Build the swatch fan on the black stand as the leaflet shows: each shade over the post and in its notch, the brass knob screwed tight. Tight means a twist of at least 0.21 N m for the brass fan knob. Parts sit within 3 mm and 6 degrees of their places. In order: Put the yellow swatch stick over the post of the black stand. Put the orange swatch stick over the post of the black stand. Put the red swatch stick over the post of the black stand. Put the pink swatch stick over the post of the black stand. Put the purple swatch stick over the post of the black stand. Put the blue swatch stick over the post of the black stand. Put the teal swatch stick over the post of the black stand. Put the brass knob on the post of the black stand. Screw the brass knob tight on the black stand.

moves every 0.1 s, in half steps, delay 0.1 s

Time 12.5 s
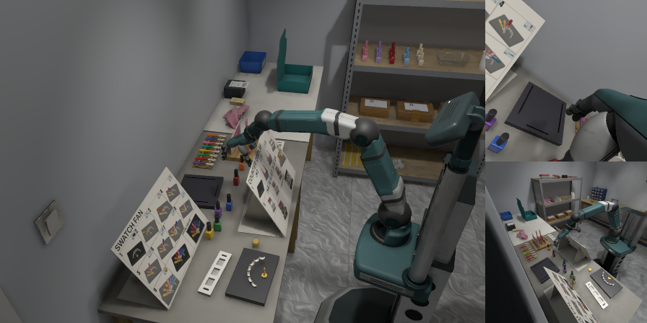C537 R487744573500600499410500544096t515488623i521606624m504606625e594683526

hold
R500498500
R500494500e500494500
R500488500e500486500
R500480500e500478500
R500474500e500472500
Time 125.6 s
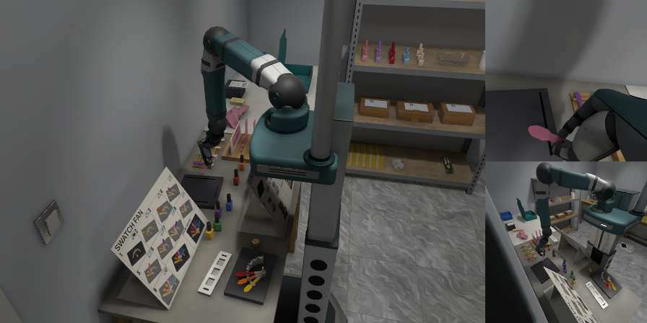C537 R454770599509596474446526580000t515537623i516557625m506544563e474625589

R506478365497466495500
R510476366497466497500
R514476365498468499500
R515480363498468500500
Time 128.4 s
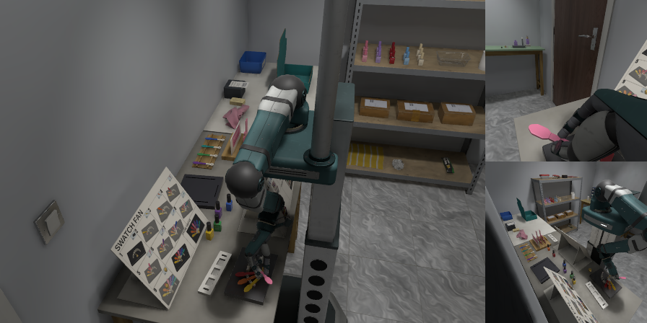C537 R511774458527579446413496451000t516537624i516557625m506545563e496669452

R542520505510486491500
R523516501
R508506500
hold
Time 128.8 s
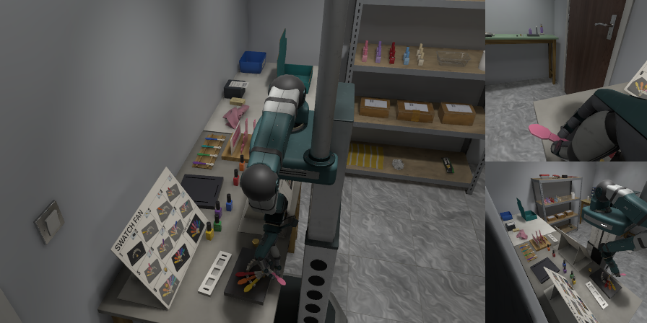C537 R518777459535581453417503444000t516537624i516557625m506545563e505668448

Rt500513495
R499502502
R492506510503500503500
R484510518504502507500
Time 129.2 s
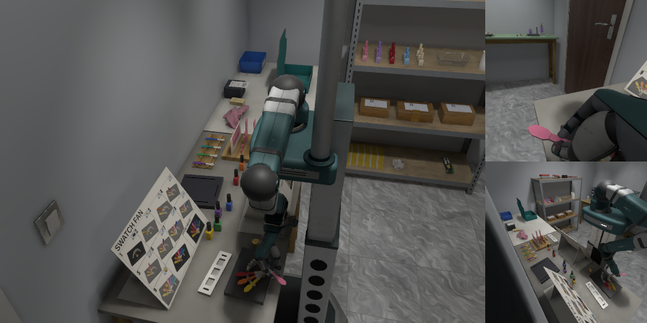C537 R518778459535581453417503444000t515537624i516557625m506545563e506668448

R487514515
R494514508
R495508505500502502500
R493504506
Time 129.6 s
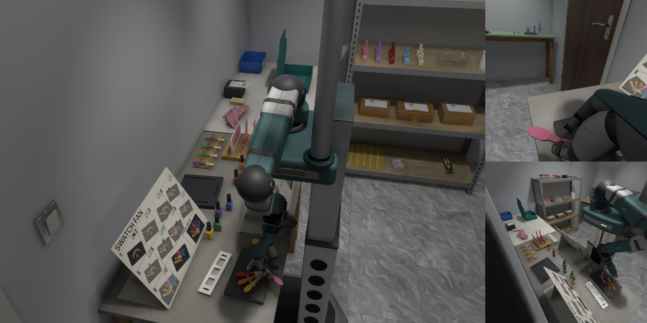C537 R516781462532583454416502445000t515537624i516557625m506545563e502671450

R498502500
R503500495
R500500498
R495500503500500502500
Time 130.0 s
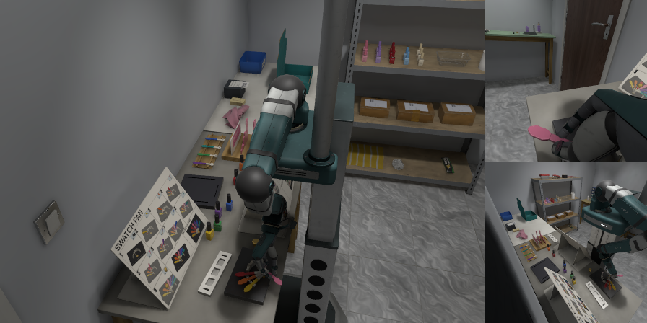C537 R516781462532583454416501445000t515537624i516557625m506545563e502671450

R498502500
R501502496
R500500498
R497500503
